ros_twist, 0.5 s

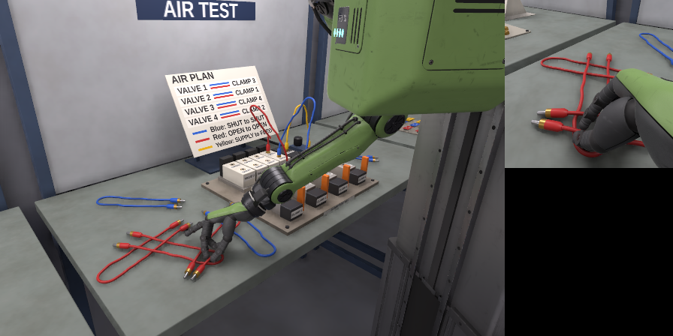R 291 -260 865, 34 43 -83, 81 -58 3, 0, tips 22 37 125, 21 56 125, 6 33 91, -18 145 97. Base. Camera 303 397 1361, -15 -91 -39, -99 16 0

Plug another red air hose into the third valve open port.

twist: {linear: {x: 0.000, y: 0.000, z: 0.005}, angular: {x: 0.00, y: 0.00, z: 0.00}}
gripper: {position: 0.000}
thumb: {thumb_x: 0.000, thumb_y: 0.000, thumb_z: 0.000}
index: {index_x: 0.000, index_y: 0.000, index_z: 0.000}
middle: {middle_x: 0.000, middle_y: 0.000, middle_z: 0.000}
ring: {ring_x: 0.000, ring_y: 0.000, ring_z: 0.000}
cmd_vel: {linear: {x: 0.000, y: 0.000}, angular: {z: 0.000}}
